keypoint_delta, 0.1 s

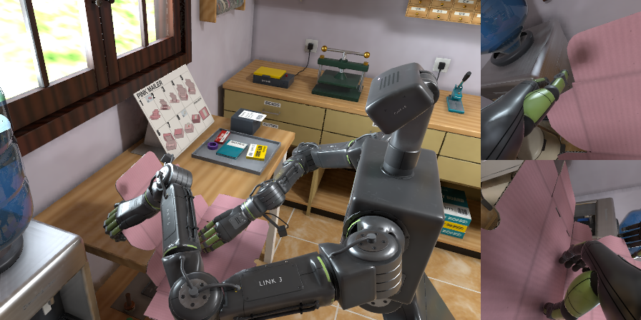R -36 806 864, -53 77 34, -58 -4 -81, 70, tips 15 5 124, 21 90 125, 4 89 125, -12 90 122, -28 90 109. L -234 684 762, -3 98 20, 99 0 12, 0, tips 64 -96 79, 23 -80 105, 4 -84 111, -13 -79 106, -31 -69 91. Base. Camera 1644, 3 52 86, 100 -5 0

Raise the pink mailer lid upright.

R506511498484489503491487509t504503501i500500500m500500500r500500500l500502499 L525487491507500503498500502t500500499i500499500m500500500 B500500500
